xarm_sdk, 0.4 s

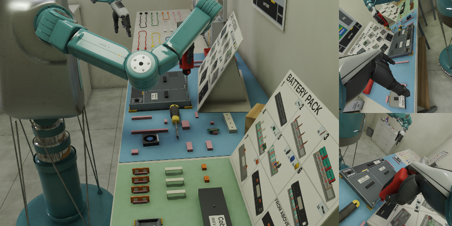R 499 -242 195, -10 11 -99, 7 99 10, 36, tips 14 13 124, 22 63 125, 4 64 125. L 396 273 170, 1 0 -100, -37 93 0, 62, tips 15 5 125, 15 -99 126, 6 -43 74. Base. Camera 31 -1435 624, 28 85 -45, 94 -34 -5
right.set_servo_cartesian([499.4, -241.5, 194.8, 174.1, -6.0, 176.5])
right.set_gripper_position(314)
right.move_thumb(13.7, 13.3, 124.2)
right.move_index(21.7, 63.3, 125.4)
right.move_middle(4.3, 64.3, 125.3)
left.set_servo_cartesian([396.4, 273.1, 170.2, -179.8, 0.4, -158.5])
left.set_gripper_position(547)
left.move_thumb(15.2, 5.5, 124.8)
left.move_index(15.3, -99.2, 125.6)
left.move_middle(6.4, -43.4, 74.0)
base.move(0.0, 0.0, 0.0)

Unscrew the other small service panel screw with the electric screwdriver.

right.set_servo_cartesian([499.3, -242.0, 189.3, 174.1, -6.6, 176.4])
right.set_gripper_position(183)
right.move_thumb(19.7, 57.3, 110.2)
right.move_index(19.2, 35.0, 111.6)
right.move_middle(4.9, 47.6, 118.1)
left.set_servo_cartesian([396.2, 273.1, 170.1, -179.8, 0.4, -158.5])
left.move_thumb(15.4, 5.5, 124.8)
left.move_index(15.3, -99.3, 125.6)
left.move_middle(6.4, -43.4, 74.1)
